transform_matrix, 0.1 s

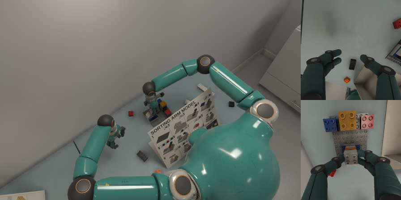R 489 43 893, 0 0 -100, -100 8 0, 25, tips 0 -21 145, 12 21 146, -12 21 146. L 432 315 953, 0 0 -100, 34 -94 0, 46, tips 0 32 146, 12 -31 147, -12 -31 147. Base. Camera 4 304 1932, 46 -24 -86, -59 -80 -9
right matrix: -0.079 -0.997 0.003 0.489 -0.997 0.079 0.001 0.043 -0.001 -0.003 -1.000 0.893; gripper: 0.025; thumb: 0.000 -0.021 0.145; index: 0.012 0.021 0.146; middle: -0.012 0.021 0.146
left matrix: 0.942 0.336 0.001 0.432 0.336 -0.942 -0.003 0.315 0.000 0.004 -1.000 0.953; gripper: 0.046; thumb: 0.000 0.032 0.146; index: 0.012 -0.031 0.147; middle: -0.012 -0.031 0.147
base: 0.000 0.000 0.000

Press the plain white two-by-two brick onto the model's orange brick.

right matrix: -0.080 -0.997 0.002 0.489 -0.997 0.080 0.000 0.043 0.000 -0.002 -1.000 0.887; gripper: 0.010; thumb: 0.000 0.003 0.135; index: 0.012 0.000 0.139; middle: -0.012 0.001 0.138
left matrix: 0.942 0.336 0.001 0.433 0.336 -0.942 -0.004 0.315 0.000 0.004 -1.000 0.953; gripper: 0.045; index: 0.012 -0.030 0.147
